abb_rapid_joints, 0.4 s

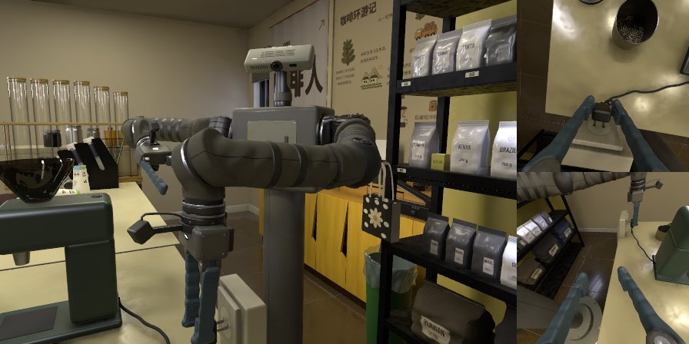R joints 114 82 -115 137 -71 43 -48, 388 -151 225, 21 80 -57, 97 -26 0, 60. L joints 80 21 -73 53 -141 111 -39, 707 193 88, 6 -4 -100, -54 -84 0, 34. Camera 1077 511 386, -86 -49 -13, -50 87 0
T_ROB_R: MoveAbsJ [113.9,82.4,-115.1,137.2,-70.6,42.8,-47.5], vmax, fine, tool0;
T_ROB_R: g_MoveTo 59.6;
T_ROB_L: MoveAbsJ [80.2,20.9,-72.9,53.2,-141.4,110.8,-38.6], vmax, fine, tool0;
T_ROB_L: g_MoveTo 34.5;

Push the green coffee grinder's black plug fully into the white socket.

T_ROB_R: MoveAbsJ [113.9,82.2,-115.1,137.2,-70.7,42.7,-47.4], vmax, fine, tool0;
T_ROB_L: MoveAbsJ [79.9,22.7,-73.2,56.4,-141.6,111.5,-37.3], vmax, fine, tool0;
T_ROB_L: g_MoveTo 0.0;
